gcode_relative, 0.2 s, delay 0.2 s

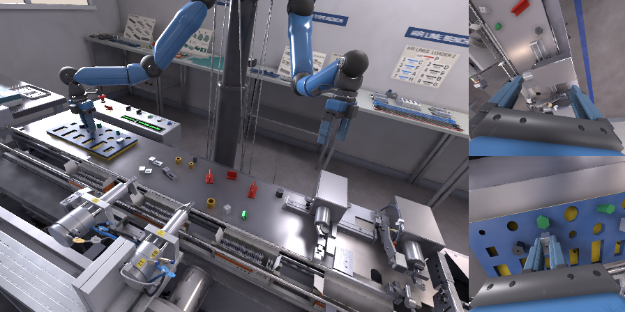R 174 -717 948, 3 11 -99, 57 81 11, 16. L 661 161 1185, 21 -2 -98, -38 92 -10, 94. Base. Camera 1206 -318 1523, -78 23 -58, 20 97 12

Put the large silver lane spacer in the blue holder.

T1 G91 G1 X-0.5 Y3.9 Z-8.2 A-5.3 B0.7 C-0.1 S0.0
